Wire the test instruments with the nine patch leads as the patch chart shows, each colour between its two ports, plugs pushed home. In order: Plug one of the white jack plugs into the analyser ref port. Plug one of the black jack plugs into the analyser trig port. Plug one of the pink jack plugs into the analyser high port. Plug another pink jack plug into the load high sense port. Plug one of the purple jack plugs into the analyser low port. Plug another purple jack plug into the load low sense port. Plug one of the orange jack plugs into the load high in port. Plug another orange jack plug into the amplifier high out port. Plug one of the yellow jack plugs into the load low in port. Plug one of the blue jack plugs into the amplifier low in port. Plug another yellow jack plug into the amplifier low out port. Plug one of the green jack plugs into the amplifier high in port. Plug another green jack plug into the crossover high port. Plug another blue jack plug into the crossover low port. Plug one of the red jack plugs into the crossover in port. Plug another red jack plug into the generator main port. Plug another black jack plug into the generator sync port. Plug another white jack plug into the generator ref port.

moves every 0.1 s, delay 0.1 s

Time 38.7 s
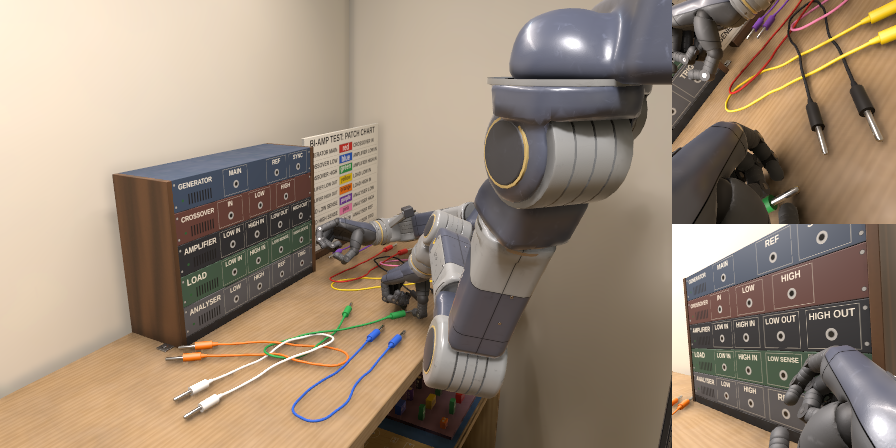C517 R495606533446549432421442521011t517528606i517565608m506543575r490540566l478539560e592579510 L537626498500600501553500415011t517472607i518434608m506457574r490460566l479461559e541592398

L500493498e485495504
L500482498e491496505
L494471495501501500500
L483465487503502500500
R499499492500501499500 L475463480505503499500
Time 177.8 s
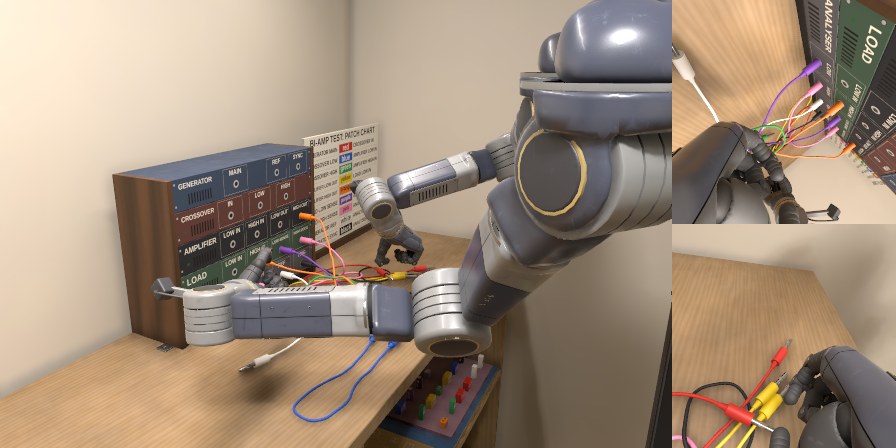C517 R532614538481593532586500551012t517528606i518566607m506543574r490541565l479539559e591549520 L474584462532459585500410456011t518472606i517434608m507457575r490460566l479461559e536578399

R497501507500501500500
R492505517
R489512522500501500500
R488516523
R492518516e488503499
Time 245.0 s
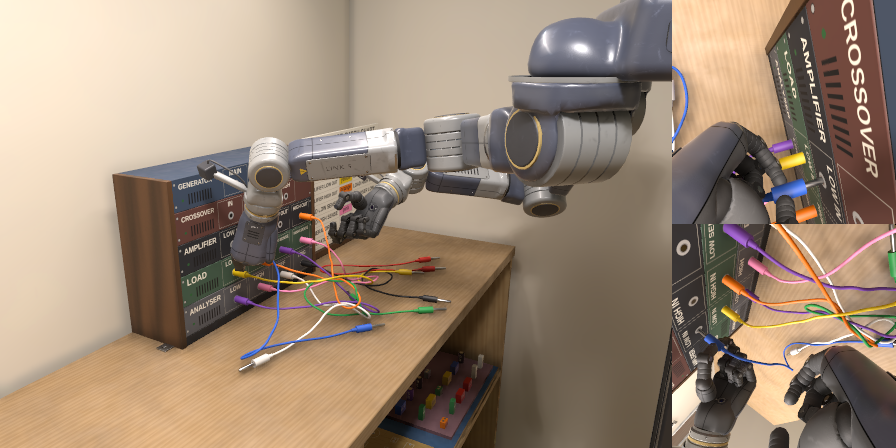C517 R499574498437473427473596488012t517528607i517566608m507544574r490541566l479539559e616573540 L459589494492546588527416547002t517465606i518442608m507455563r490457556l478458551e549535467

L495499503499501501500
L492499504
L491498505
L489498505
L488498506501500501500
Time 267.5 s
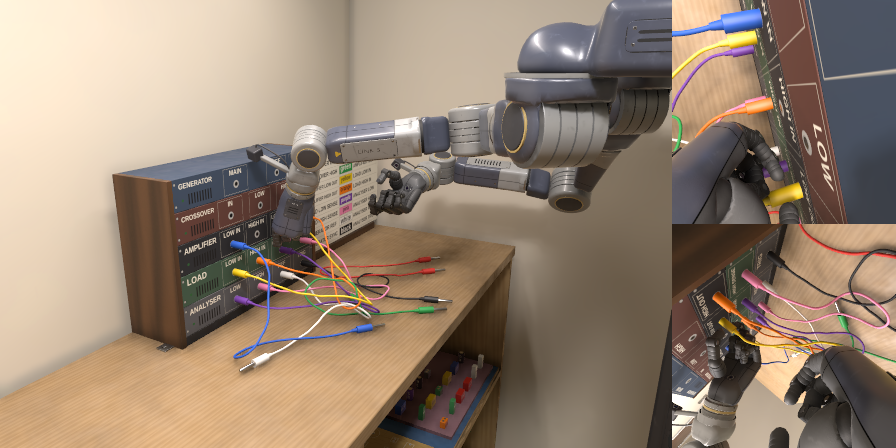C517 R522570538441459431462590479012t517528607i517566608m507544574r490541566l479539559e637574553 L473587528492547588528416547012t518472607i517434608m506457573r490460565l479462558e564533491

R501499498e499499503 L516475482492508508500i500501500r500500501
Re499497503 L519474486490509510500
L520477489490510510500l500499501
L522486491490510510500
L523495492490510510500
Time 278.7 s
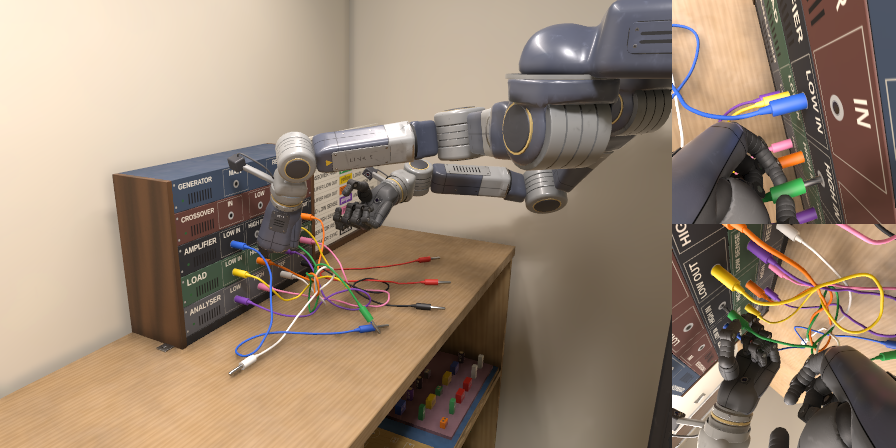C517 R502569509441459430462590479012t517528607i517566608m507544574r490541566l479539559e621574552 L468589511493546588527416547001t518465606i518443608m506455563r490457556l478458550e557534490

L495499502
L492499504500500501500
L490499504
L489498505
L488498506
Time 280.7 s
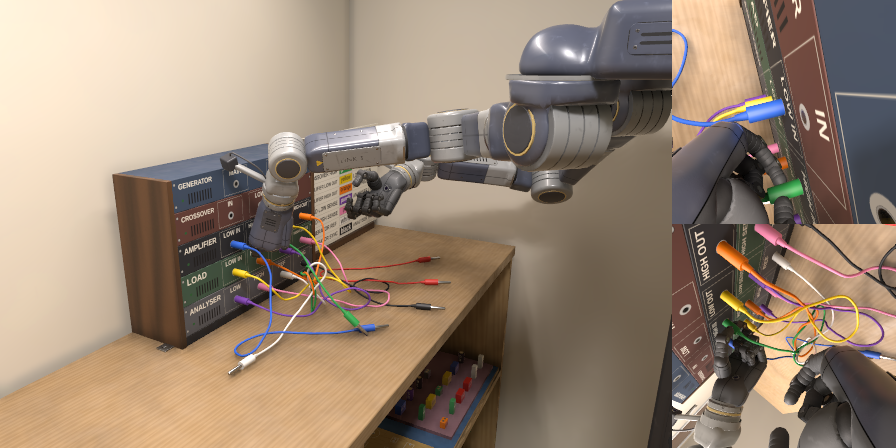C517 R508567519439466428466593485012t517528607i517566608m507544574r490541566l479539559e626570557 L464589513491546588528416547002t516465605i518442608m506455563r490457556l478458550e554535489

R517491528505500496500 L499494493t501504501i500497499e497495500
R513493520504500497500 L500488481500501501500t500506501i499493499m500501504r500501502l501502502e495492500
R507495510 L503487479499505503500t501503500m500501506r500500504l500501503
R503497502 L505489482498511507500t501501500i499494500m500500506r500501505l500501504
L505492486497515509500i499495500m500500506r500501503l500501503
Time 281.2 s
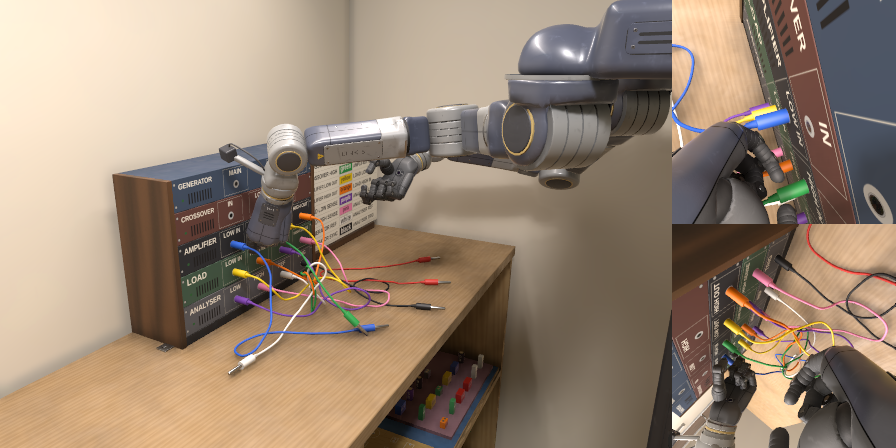C517 R516564533437475427471595493012t517528607i517566608m507544574r490541566l479539559e634563562 L464584509495547588534418545012t516472606i518435607m506456567r490457559l478459553e554533490

L503492489497515510500t501500500m500501505r500503504l501502505
L503492490497515510500m500501504r500502503
R499500498 L504491490497516510500r500501504l501501504
L506492491497516509500l500500502
L507492493497515509500i500501500m500500501
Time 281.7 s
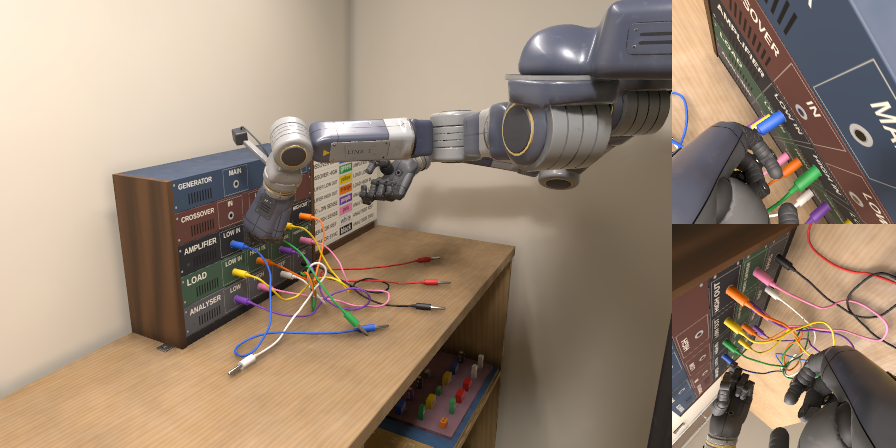C517 R516564533437475427471595493012t517528607i517566608m507544574r490541566l479539559e633563562 L468580504511552585560428536013t517472606i517432607m506456574r490460565l479461559e555535489

L508492495497515510500i500503500e501501500
L508491495497516510500e500501500
L508491495498516509500
L508492494498515509500
L507494494497514509500
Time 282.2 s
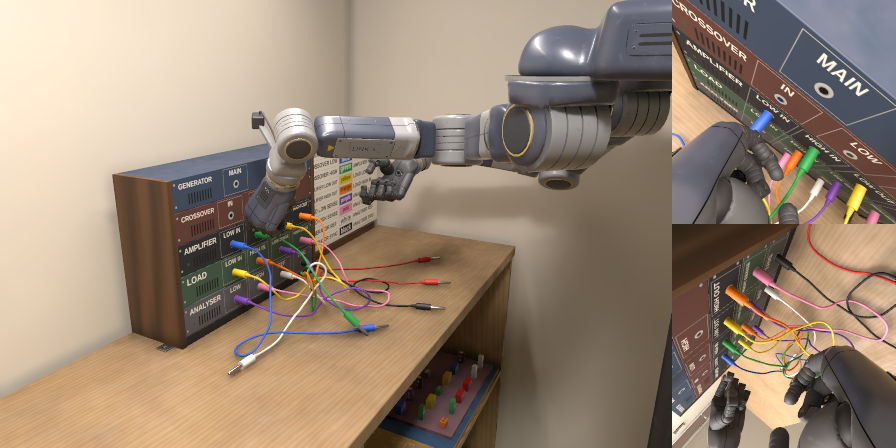C517 R516564533437475427471595493012t517528607i517566608m507544574r490541566l479539559e633563562 L473576501525560576580443519012t517472606i517434608m506457574r490460566l479461560e555537489

L508498494497515509500
L509501494498515509500
L509503493498515509500
L509504494497515509500
L509503494497515510500
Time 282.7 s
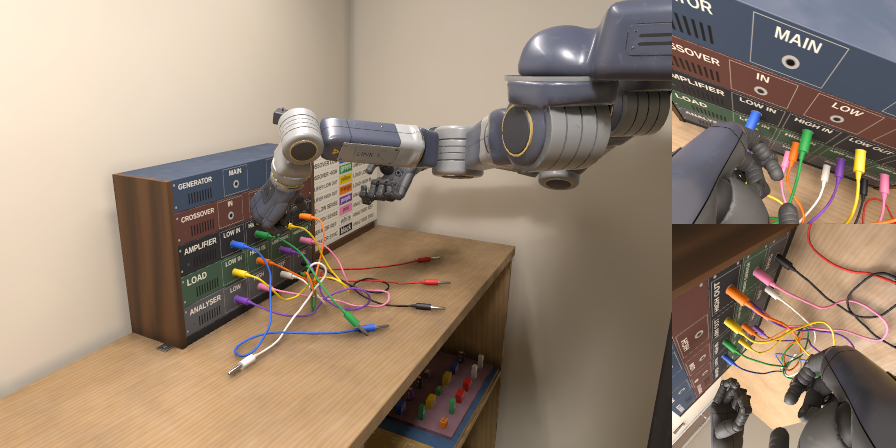C517 R516564533437475427471595493012t517528607i517566608m507544574r490541566l479539559e633563562 L477576498534569564591459497012t517472606i517434608m506457574r490460566l479461560e556542488

L510503494498515509500
L509504494498515509500e502508498
L509504494497515509500
L510504494497515509500
L510504494498515509500
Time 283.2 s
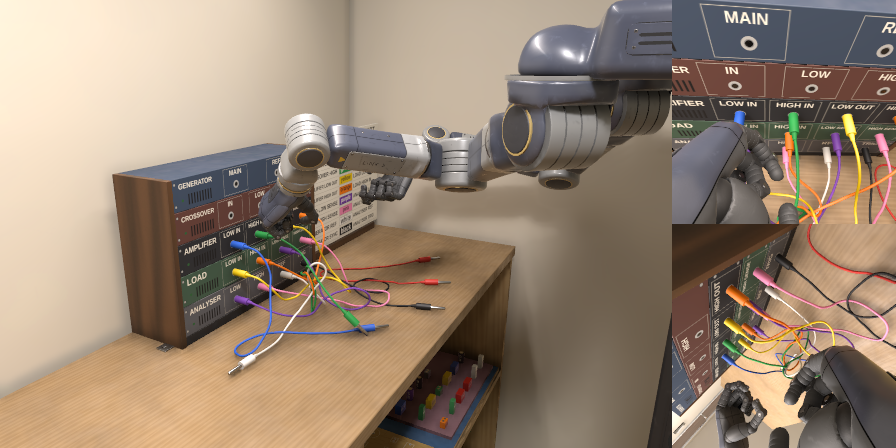C517 R516564533437475427471595493012t517528607i517566608m507544574r490541566l479539559e633563562 L483579495537579549593475471012t517472606i517434608m506457574r490460566l479461560e557548487

L510503494498515509500
L510503494497515509500
L510504494497515509500
L510504494498515509500
L510504494498514509500
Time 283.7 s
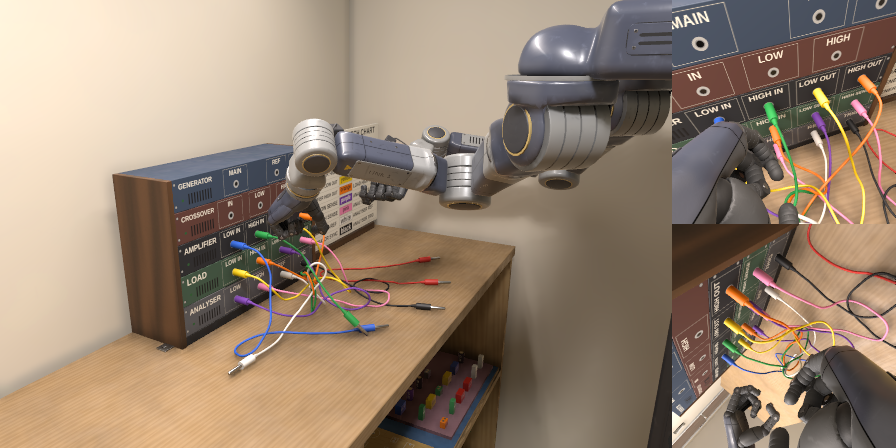C517 R516564533437475427471595493012t517528607i517566608m507544574r490541566l479539559e633563562 L488582491534588534584489446012t517472606i517434608m506457574r490460566l479461560e559555484

L510504493497514509500e503509496
L510504494497515509500e503508496
L510504494498515509500
L511503494498515509500
L511504494497515509500
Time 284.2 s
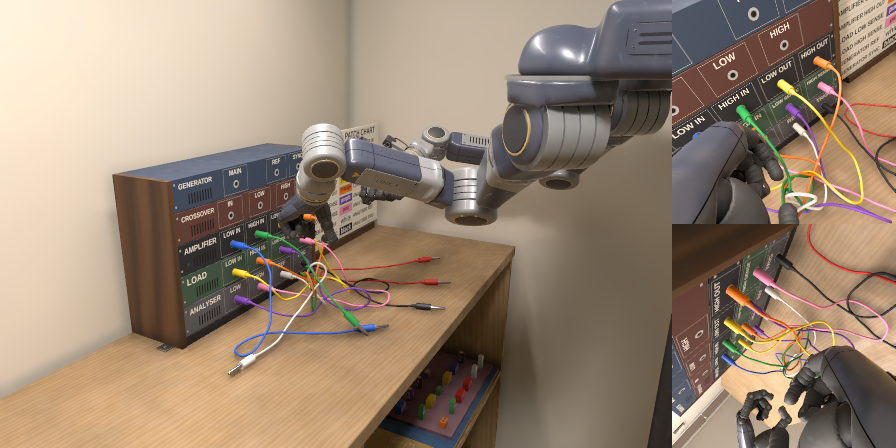C517 R516564533437475427471595493012t517528607i517566608m507544574r490541566l479539559e633563562 L493584488525594521566499425012t517472606i517434608m506457574r490460566l479461560e561561481

L511505493497515509500
L510504494498515509500
L511504494498515509500
L511504493497515509500
L511504493497515509500e505510492
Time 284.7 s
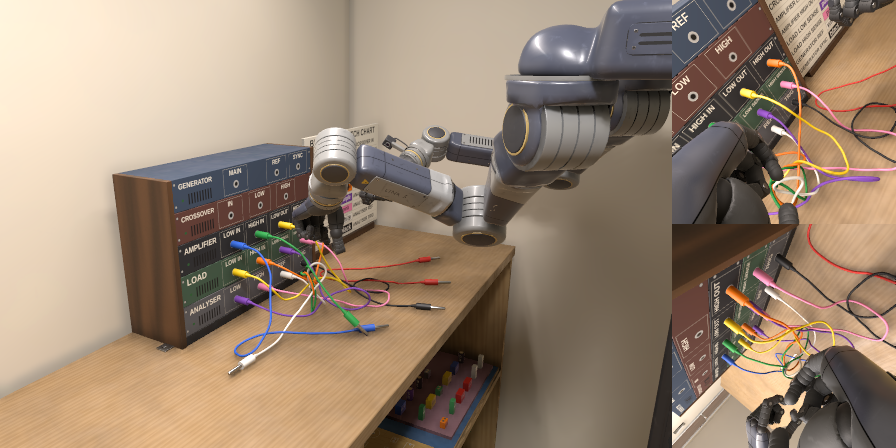C517 R516564533437475427471595493012t517528607i517566608m507544574r490541566l479539559e633563562 L499587485512599510541504409012t517472606i517434608m506457574r490460566l479461560e564569476

L510504493498515509500e505509493
L511505494498515509500
L511505493497514509500
L511505493497515509500
L511505493497515509500
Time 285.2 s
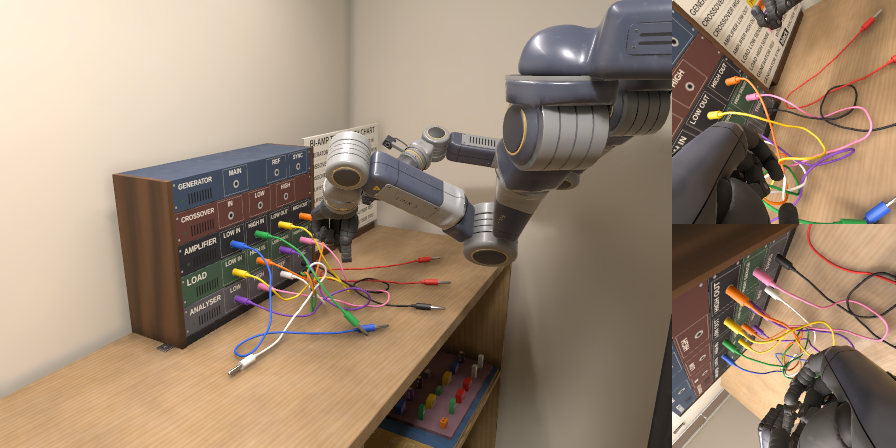C517 R516564533437475427471595493012t517528607i517566608m507544574r490541566l479539559e633563562 L504590481496600504513504401012t517472606i517434608m506457574r490460566l479461560e568576471

L511505493497515509500
L509508494498515508500e505510489
L507513496499516506500e505504495
L503519497499517504500e502500499
L498524499500517502500e497501498
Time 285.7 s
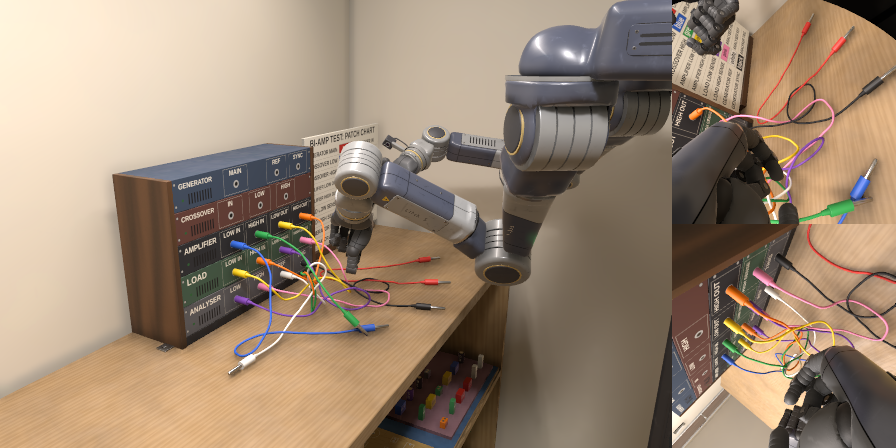C517 R516564533437475427471595493012t517528607i517566608m507544574r490541566l479539559e633563562 L508594479482598503485500401012t517472606i517434608m506457574r490460566l479461560e572582464

L497523499500514500500e494504495
L497518499500510500500
L498510499500506500500
L500503499
hold
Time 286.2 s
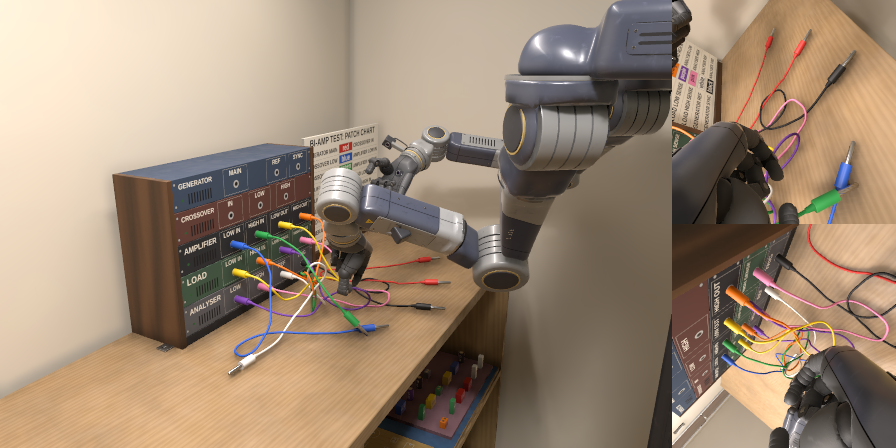C517 R516564533437475427471595493012t517528607i517566608m507544574r490541566l479539559e633563562 L506605479482598507462499407012t517472606i517434608m506457574r490460566l479461560e570583462

L501500499
hold
L501504498500497500500
L501511498500494500500
L501517498501492500500
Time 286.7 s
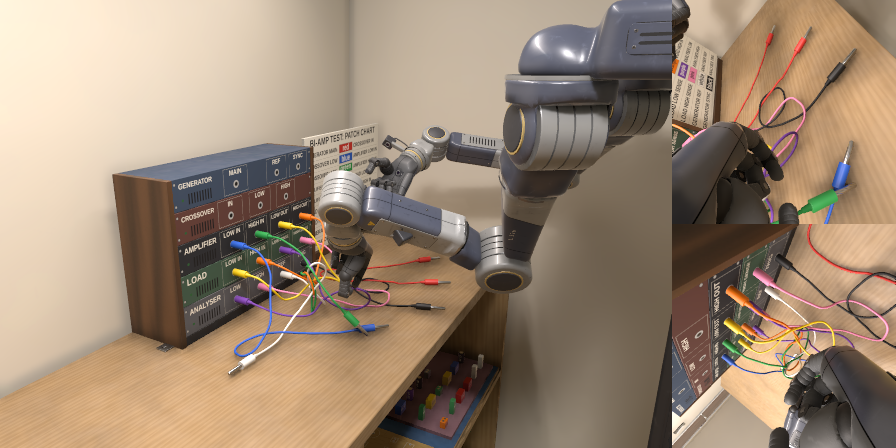C517 R516564533437475427471595493012t517528607i517566608m507544574r490541566l479539559e633563562 L507607479482598506465499406012t517472606i517434608m506457574r490460566l479461560e571584461

L501521497501489499500e517503493
L500521497501490500500e515502495
L499519498501494500500
L497516499500497500500
L495512500
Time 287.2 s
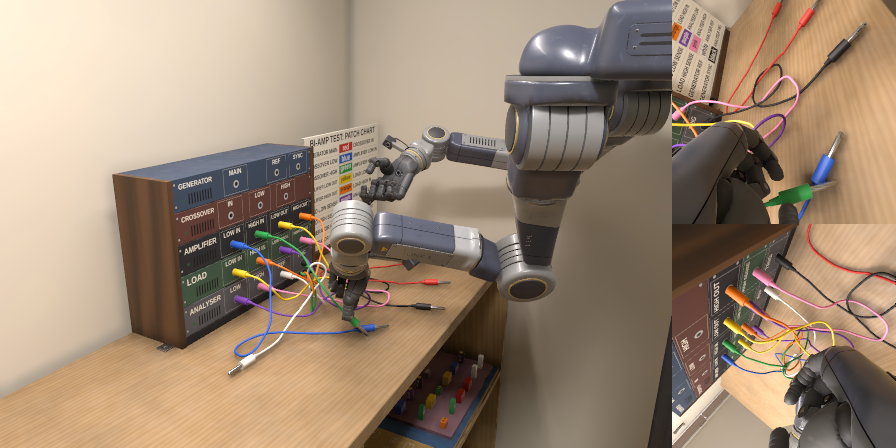C517 R516564533437475427471595493012t517528607i517566608m507544574r490541566l479539559e633563562 L506618478482598504480501402012t517472606i517434608m506457574r490460566l479461560e579586458

L496507500
hold
L500500499
Lt500496500i500505500
hold
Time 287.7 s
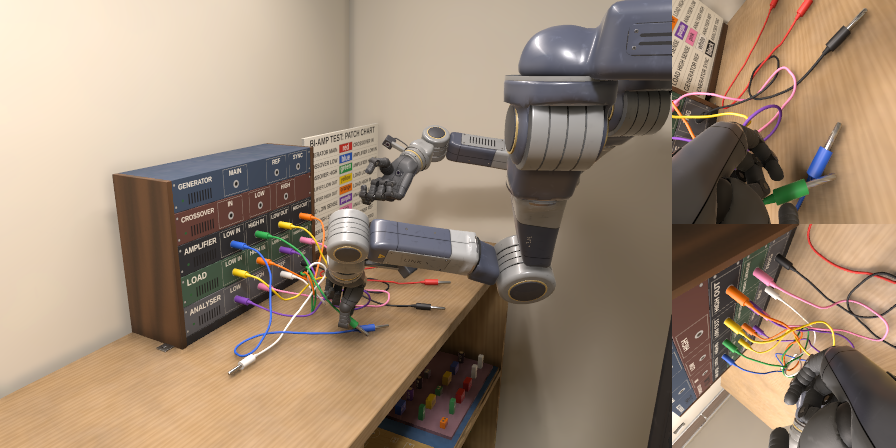C517 R516564533437475427471595493012t517528607i517566608m507544574r490541566l479539559e633563562 L505620478482598504481500402012t517472606i517434608m506457574r490460566l479461560e578586457

hold
Lt500498500i500505500
Lt500498500
Lt500498500i501505500
Lt500501499i500501499
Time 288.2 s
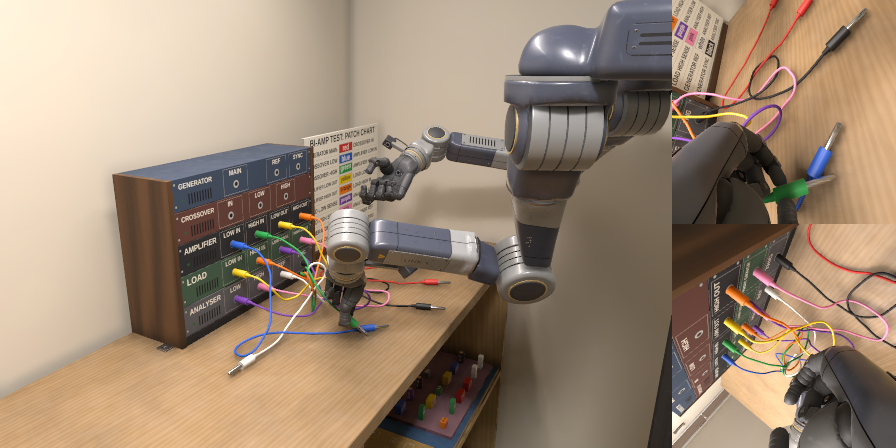C517 R516564533437475427471595493012t517528607i517566608m507544574r490541566l479539559e633563562 L505620478482598504481500402004t517467606i518441608m506457574r490460566l479461560e578586457

Lt501494497i502507496m500500498r500500499l500500499
Lt502487493i503512492m500500497r500500497l501500497
Lt502483491i503516490m500500497
Lt502483491m500500497r500500497l501499497
Li497515491m500500497r500500497l501500498
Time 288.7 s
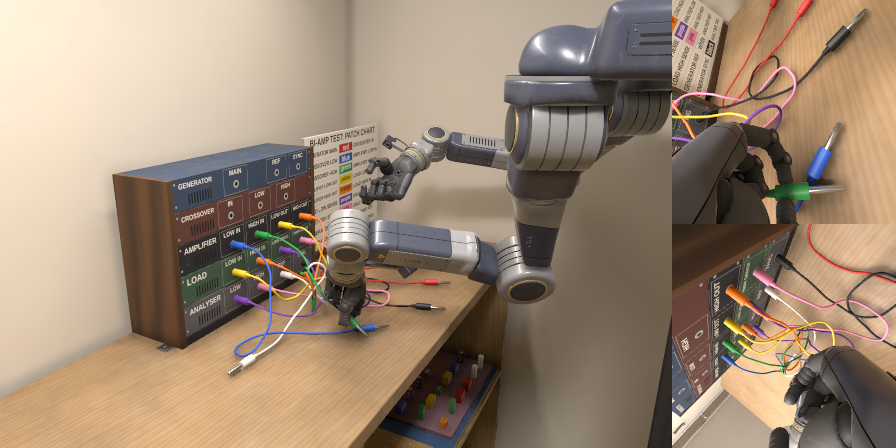C517 R516564533437475427471595493012t517528607i517566608m507544574r490541566l479539559e633563562 L505620478482598504481500402002t516467606i522443607m506456571r490460563l479461557e578586457

Lt503483490i501516490m500500497l500500498
Lt503486493i502514492m500500497r500500497l500500498
Lt502491495i501510494m500500497l500500498
L500496499t501493497i501508496m500500497r500499497l500499498
L500485499m500500497l500499498
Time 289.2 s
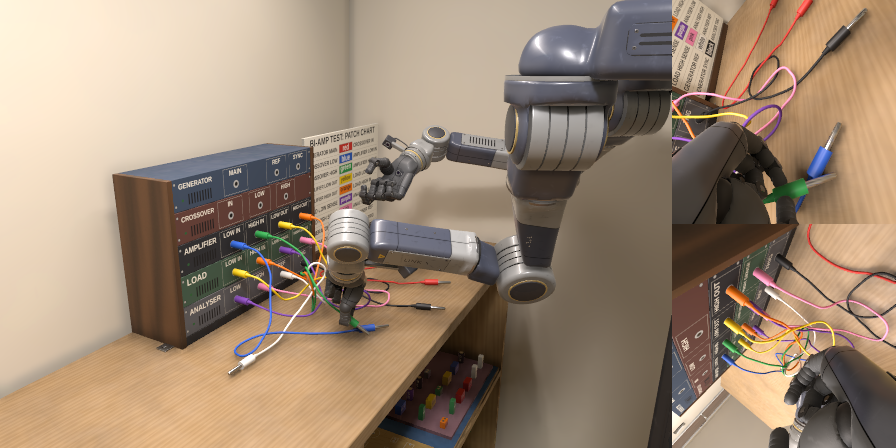C517 R516564533437475427471595493012t517528607i517566608m507544574r490541566l479539559e633563562 L505620478482598504481500402001t517466606i518443608m507456567r491460559l479460554e578586457

L499475500500499499500m500500497l500499498
L499470501501494497500t501492496m500499498r499499499e489488517
L499471502501490494500i502509495l500499499e491485521
L502478503501487492500r499499499
L504484503501485491500t501491495r500498499
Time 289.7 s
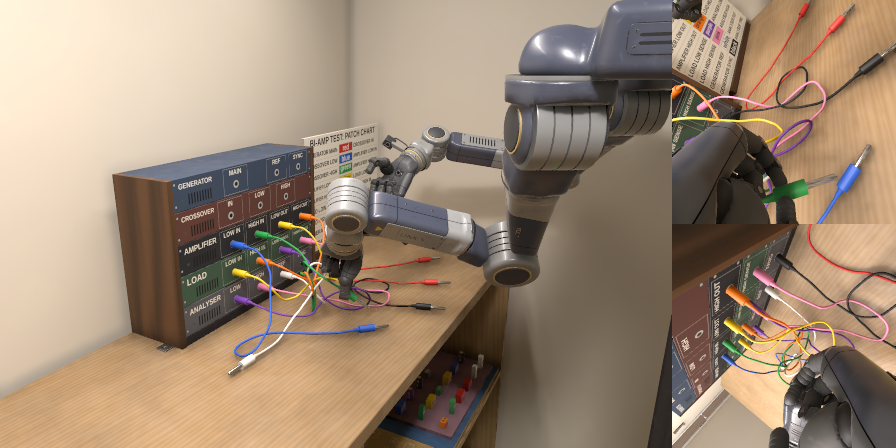C517 R516564533437475427471595493012t517528607i517566608m507544574r490541566l479539559e633563562 L504607479488599503491502400002t517466606i519443608m507456563r490459557l478459551e574582463

L505487502501485491500i502510494
L505487502501485491500
L505487502501485490500t501490495
L504487502501485491500e501485514
L504487502501485491500
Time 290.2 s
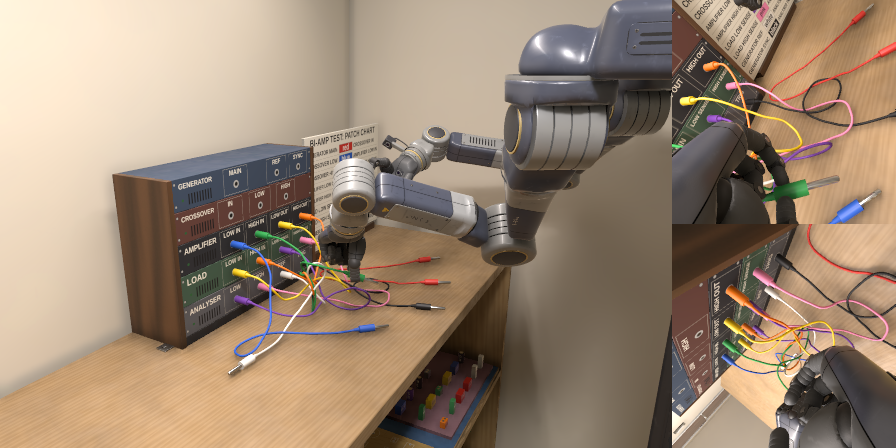C517 R516564533437475427471595493012t517528607i517566608m507544574r490541566l479539559e633563562 L508599481505600504521503402002t517466606i520443608m507455563r490457556l478458551e575576470

L504487503502485491500
L503488504502485491500
L501489505501485491500
L500490506501485491500
L500490508501485491500
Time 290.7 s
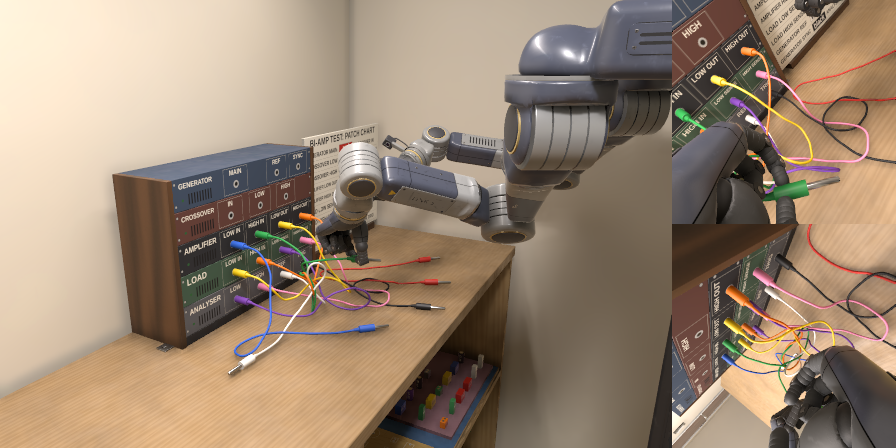C517 R516564533437475427471595493012t517528607i517566608m507544574r490541566l479539559e633563562 L509593484519598510546500411002t517466606i520443608m507455563r490457556l478458551e576568477

L500489508501485491500e503482511
L500489508501485491500
L499490508501485491500
L499490507501485491500
L499490507501485492500
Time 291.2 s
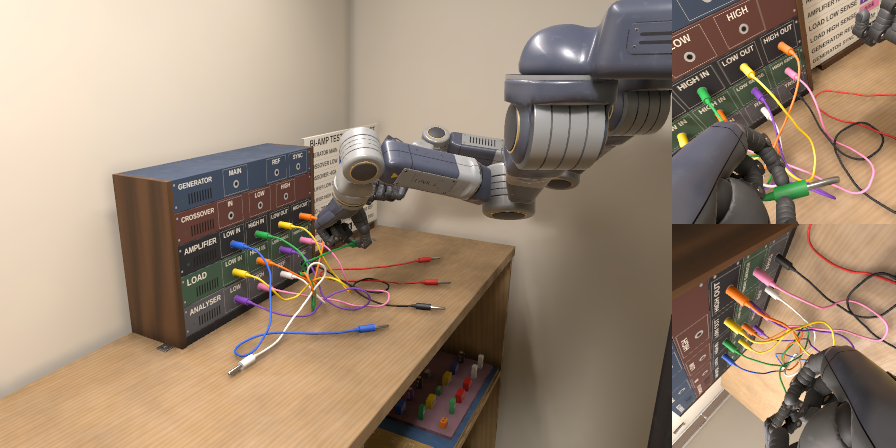C517 R516564533437475427471595493012t517528607i517566608m507544574r490541566l479539559e633563562 L510587490533592520571490431002t517466606i520443608m507455563r490457556l478458551e578559482

L500490508502485492500
L500490508502485491500
L500490507501485491500e504482507
L500490507501485491500
L499491508501485491500
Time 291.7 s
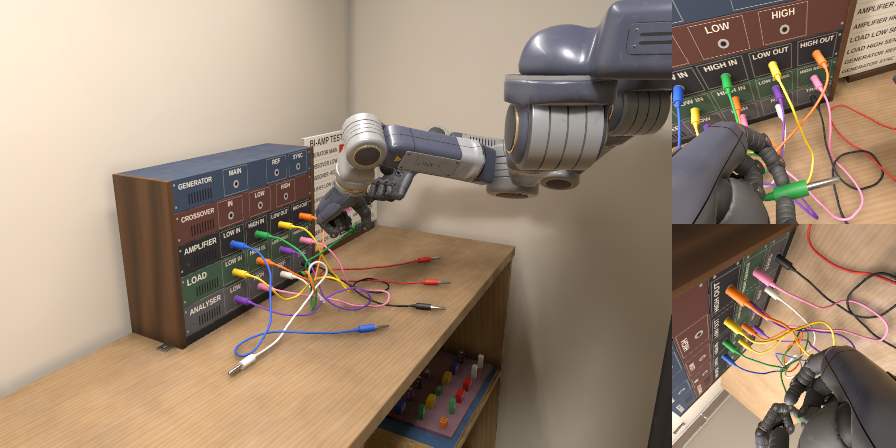C517 R516564533437475427471595493012t517528607i517566608m507544574r490541566l479539559e633563562 L509582495540586532585479451002t517466606i520443608m507455563r490457556l478458551e581551486

L497492509501485491500
L497493509501485491500
L496494509501485491500
L496494509502485491500
L496493509502485491500
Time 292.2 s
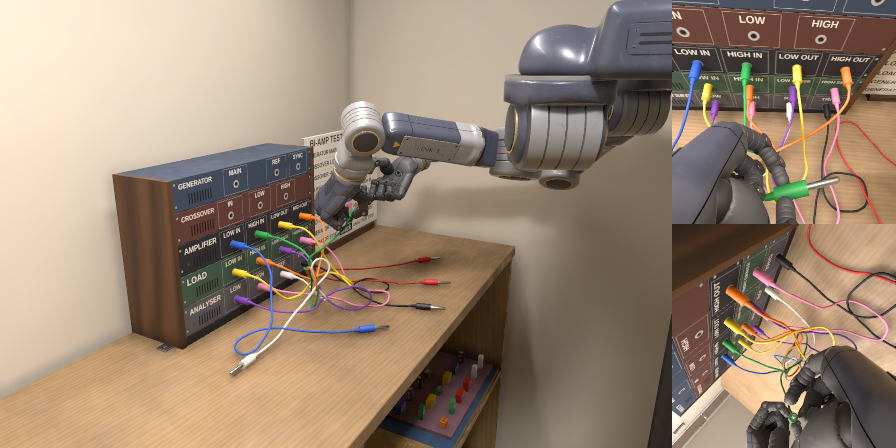C517 R516564533437475427471595493012t517528607i517566608m507544574r490541566l479539559e633563562 L508577502543577548590462479002t517466606i520443608m507455563r490457556l478458551e582543488

L496494509501485491500
L496494509501485491500e502485503
L497493509501485491500
L497493509501485491500
L496494509501485492500
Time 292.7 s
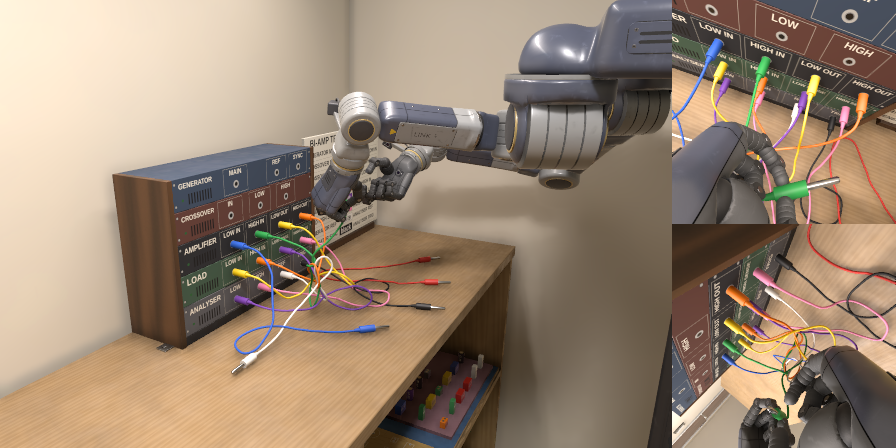C517 R516564533437475427471595493012t517528607i517566608m507544574r490541566l479539559e633563562 L506573508540568562584447504002t517466606i520443608m507455563r490457556l478458551e583535489

L496494509501484491500
L496494510502484491500
L495496510502485491500
L495498509501485491500t503490495
L494498509501485491500
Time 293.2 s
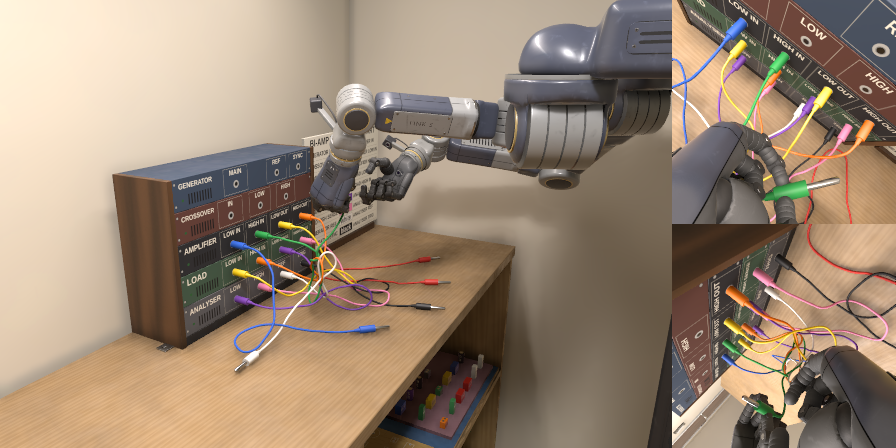C517 R516564533437475427471595493012t517528607i517566608m507544574r490541566l479539559e633563562 L503571515531560574569433526002t517466606i520443608m507455563r490457556l478458551e584530490

L493499509501485491500e495488502
L493499509501485491500
L494498510502485491500
L494498510502485491500
L493500509501485491500t501489495i500512494
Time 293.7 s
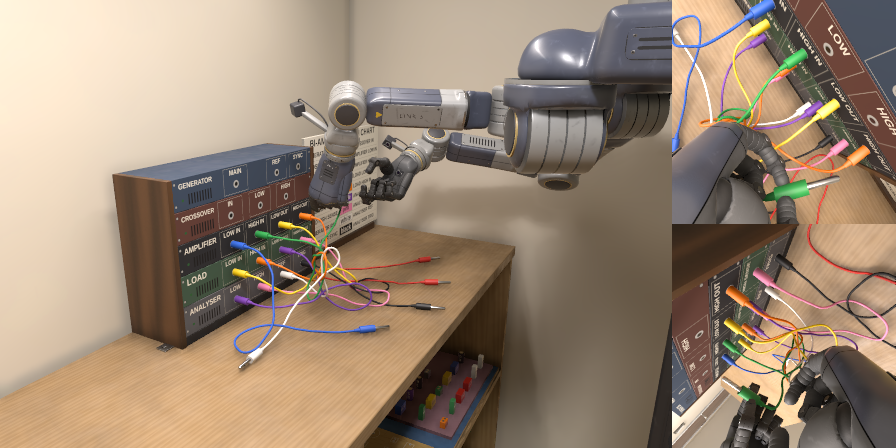C517 R516564533437475427471595493012t517528607i517566608m507544574r490541566l479539559e633563562 L498570521518554582546421541002t517466606i520443608m507455563r490457556l478458551e581524491

L492500510501486492500
L490502511501489494500
L486506510501493496500t502488494
L483509509i503512493
L483509509t502487493
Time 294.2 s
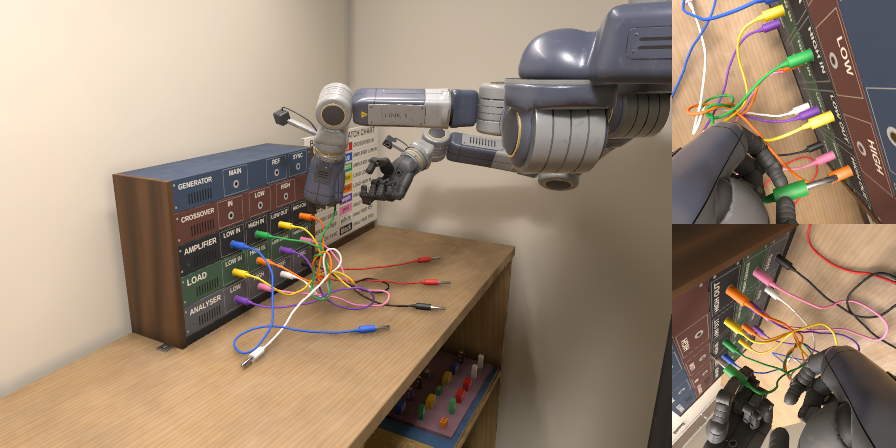C517 R516564533437475427471595493012t517528607i517566608m507544574r490541566l479539559e633563562 L492572528507551586528416547002t517466606i518443609m507455563r490457556l478458551e576523491

L486507507i503513492e484500501
L493504502e490500500
L499500499t502486492i503514491e497501500
Lt502485492
Li503515491
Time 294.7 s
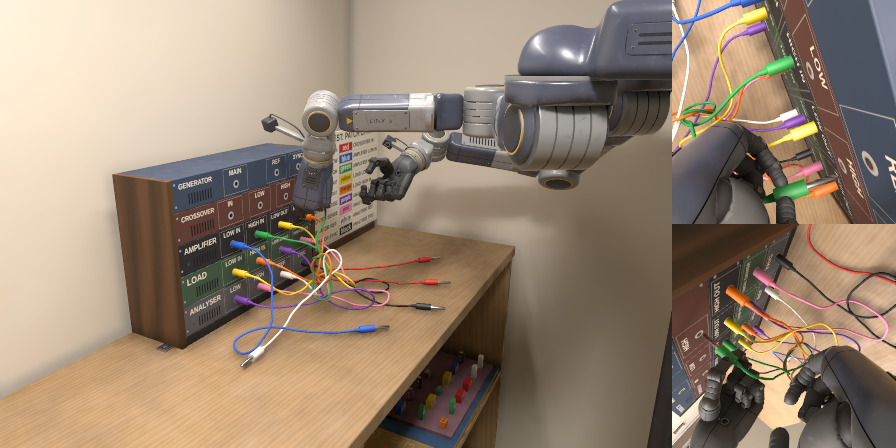C517 R516564533437475427471595493012t517528607i517566608m507544574r490541566l479539559e633563562 L487575531507551586528416547002t517466606i518443608m507455563r490457556l478458551e570524492

hold
L497499497
L496499496
L495499495
L496499496
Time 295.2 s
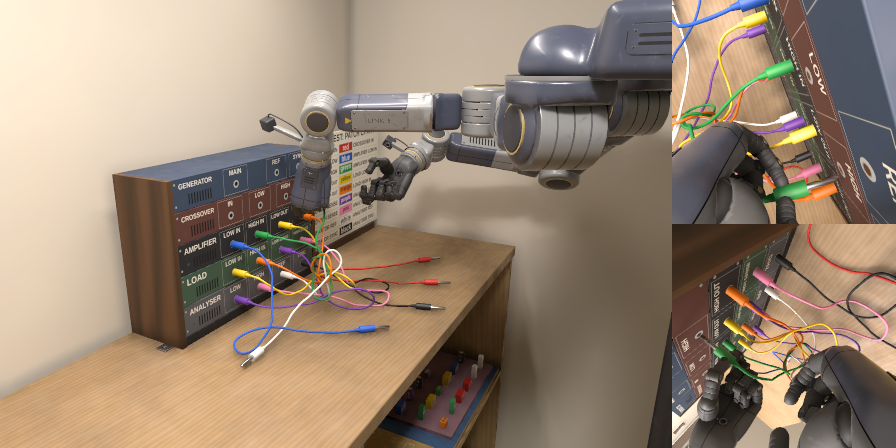C517 R516564533437475427471595493012t517528607i517566608m507544574r490541566l479539559e633563562 L485575530507551586528416547002t517466607i519444609m507455563r490457556l478458551e569524492

L496499498
L496499501
L497499502
L499499502500499500500
L499498503501497501500
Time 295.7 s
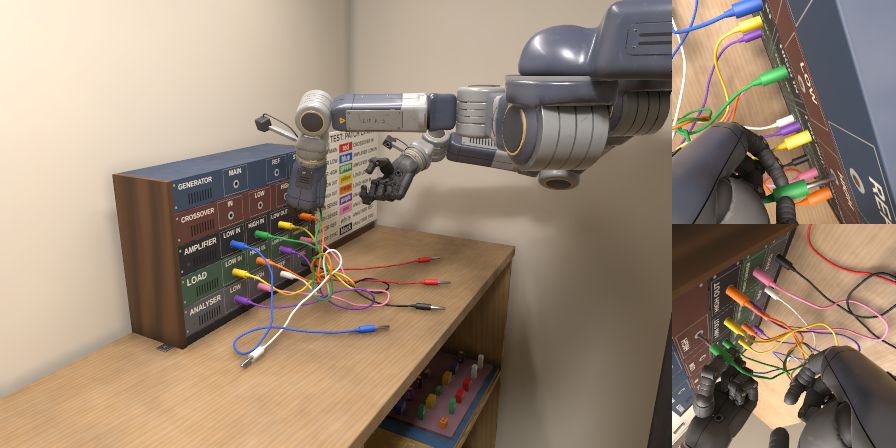C517 R516564533437475427471595493012t517528607i517566608m507544574r490541566l479539559e633563562 L483575530507551586528416547001t517466607i519443609m507455563r490457556l478458551e567524492

L499498503502495503500t503483490i503517489
L498498502503494504500t503482489i504518487
L498498501503494504500
L497499501502494503500t502481489
L496499501502495503500i504518488
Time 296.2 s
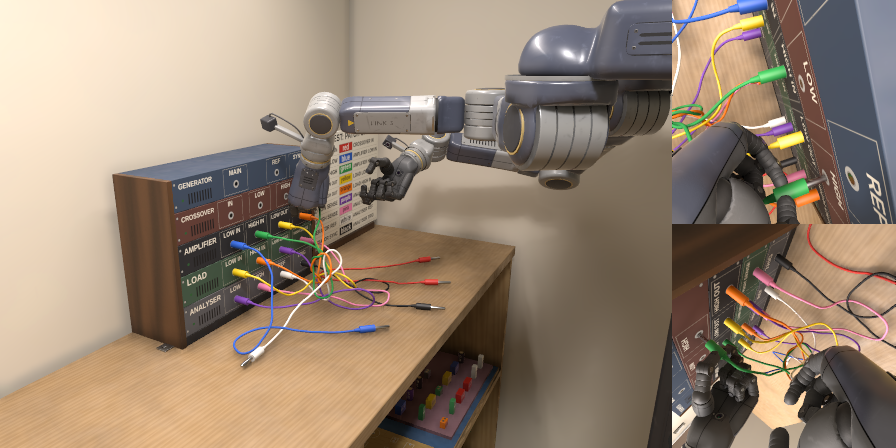C517 R516564533437475427471595493012t517528607i517566608m507544574r490541566l479539559e633563562 L482574532496548588527416547001t518466606i518443609m507455563r490457556l478458551e570526492

hold
L498498500501499501500
hold
hold
L496499500
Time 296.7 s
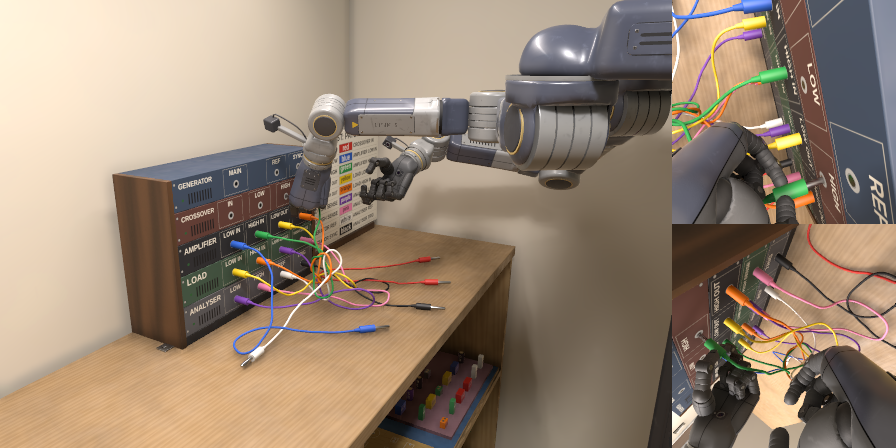C517 R516564533437475427471595493012t517528607i517566608m507544574r490541566l479539559e633563562 L482574533492547588527416547001t517465606i518443609m507455563r490457556l478458551e572527492

L493499502
L491499503500500501500
L490499504
L488498505
L486498506
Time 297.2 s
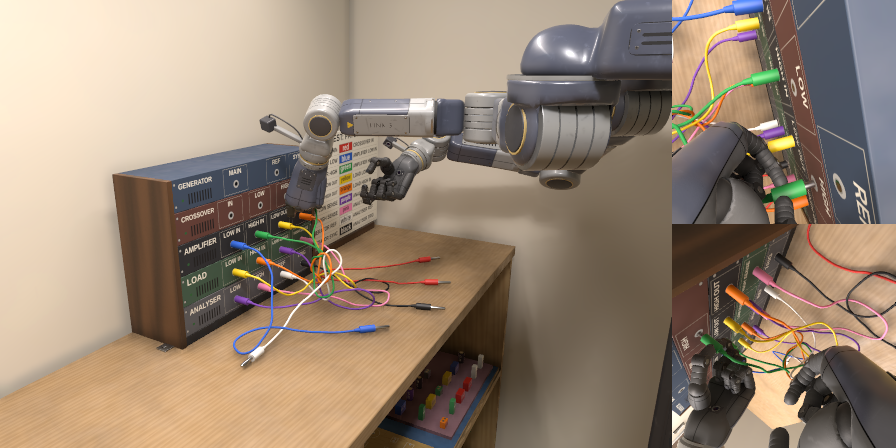C517 R516563533437475427471595493012t517528607i517566608m507544574r490541566l479539559e633563562 L479574534492547588527416547001t516465606i518443609m507455563r490457556l478458551e570527492

L488499506
L491498504
L491498503
hold
hold
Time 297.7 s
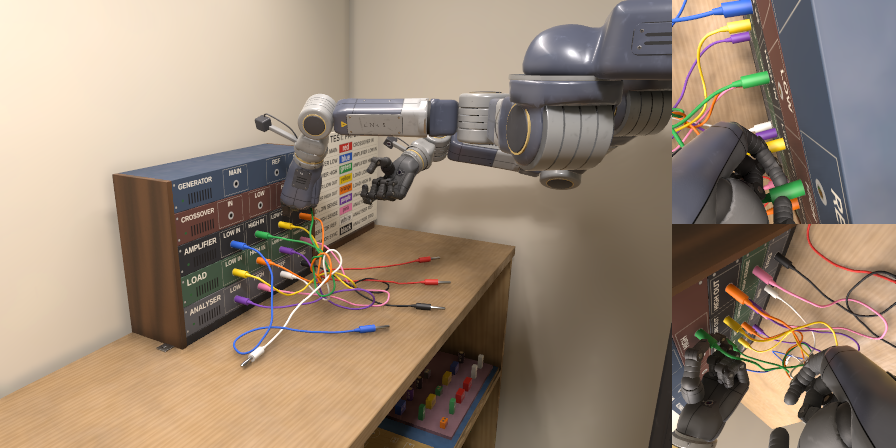C517 R516563533437475427471595493012t517528607i517566608m507544574r490541566l479539559e633563562 L477574535492547588527416547001t515465605i518442609m507455563r490457556l478458551e566527491

hold
L495499501
L497499500t505483491e502497500
L497499500t504488494i503513491m500500502r500501502l500501501
Lt503498498i500501496m500501507r500501504l500501503
Lt503506502i499493498m500502508r500503507l501502507
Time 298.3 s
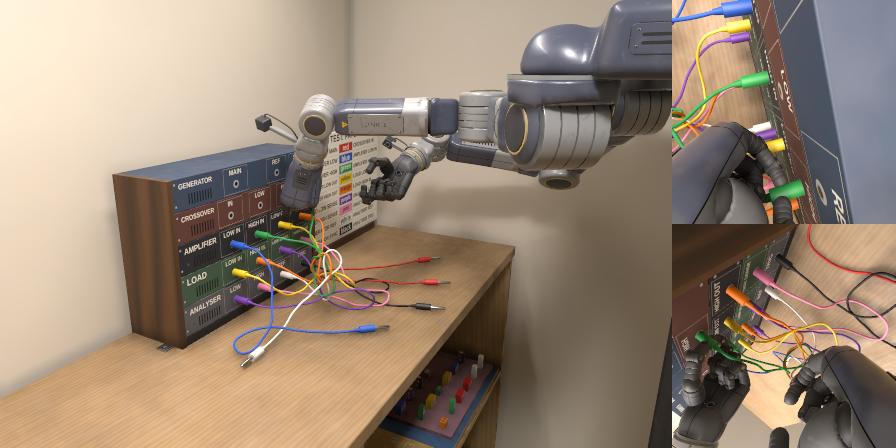C517 R516564533437475427471595493012t517528607i517566608m507544574r490541566l479539559e633563562 L477574535492547588527416547001t515465605i518443609m507455563r490457556l478459551e567527492

Lt503507501i499492499m500500505r500502507
Lt502508502i499492501m500500502r500501505l501501505
L501499497t500503500i499497501m500499504r500500502l500500503
Lr500500502l500500504
Li500501500
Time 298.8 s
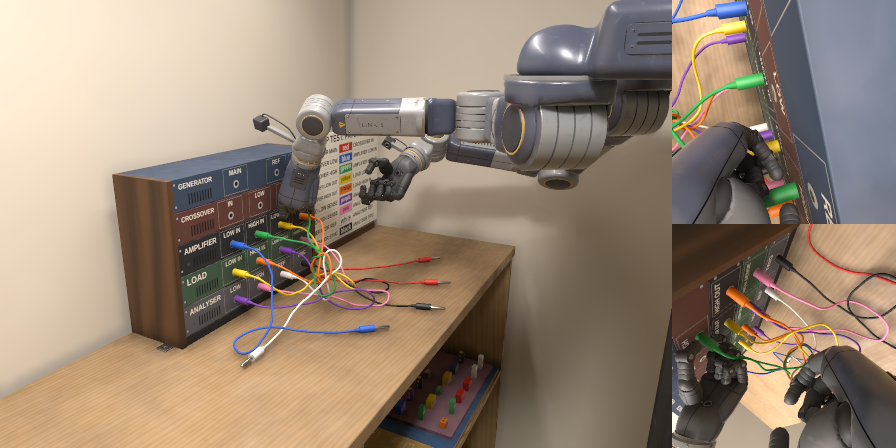C517 R515564533437475427471595493012t517528607i517566608m507544574r490541566l479539559e633563562 L476574536491546588527416547012t518472607i517434608m507457571r490460565l479461559e567527492

Lt500499500
L500499497
L500494488500501501500l501500500
L500487479500502501500
L503484478500507504500l500500499
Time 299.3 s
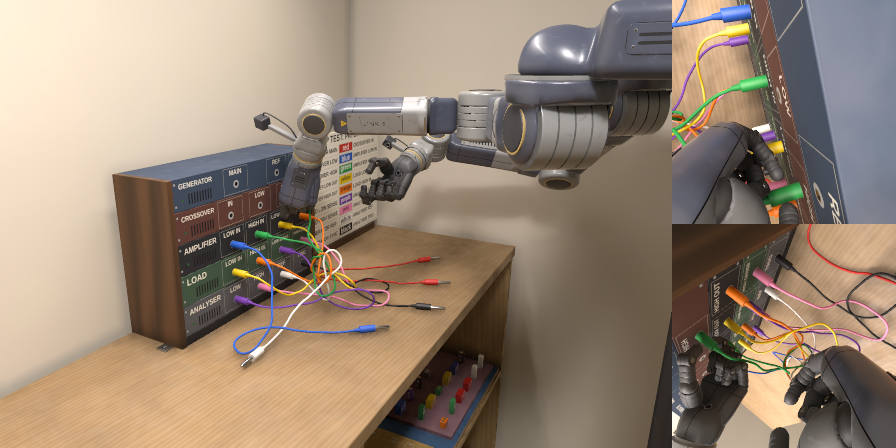C517 R516564533437475427471595492012t517528607i517566608m507544574r490541566l479539559e633563562 L476573533492547588528416547012t517472607i517434608m507456574r490460566l479461562e567526492

L506483481500512508500l500500498
L508483485500515509500
L508485487499515509500
L508488487499515509500e502497500
L508491486499515509500e501497501
